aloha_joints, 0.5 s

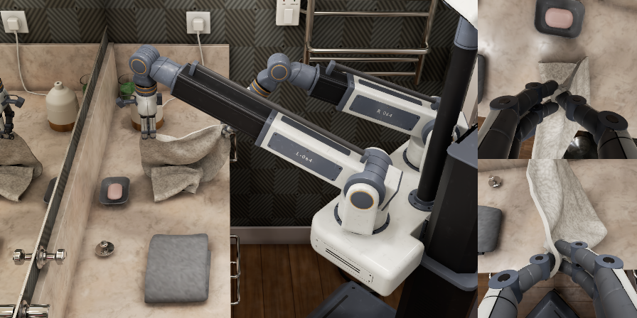R joints -40 109 69 8 -73 85, 495 243 228, 37 47 -80, 72 -69 -8, 0, tips 0 -6 146, 12 5 147, -12 5 147. L joints 24 109 236 1 -106 121, 633 420 234, 6 0 -100, 81 -58 5, 0, tips 0 7 146, 12 -7 148, -12 -5 147. Torso joints 615. Camera -540 1280 1308, 53 -56 -63, -72 -70 1
[0.414, 1.904, 0.236, 0.025, -1.849, 2.111, 0.00, 0.000, 0.007, 0.146, 0.012, -0.007, 0.148, -0.012, -0.005, 0.147, -0.697, 1.904, 0.069, 0.135, -1.275, 1.490, 0.00, 0.000, -0.006, 0.146, 0.012, 0.005, 0.147, -0.012, 0.005, 0.147, 0.615]

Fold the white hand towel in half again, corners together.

[0.509, 2.084, 0.244, 0.165, -1.810, 1.960, 0.00, 0.000, -0.026, 0.124, 0.012, 0.021, 0.132, -0.012, 0.020, 0.132, -0.775, 2.108, 0.115, 0.072, -1.408, 1.573, 0.00, 0.000, 0.028, 0.123, 0.012, -0.022, 0.131, -0.012, -0.021, 0.132, 0.615]
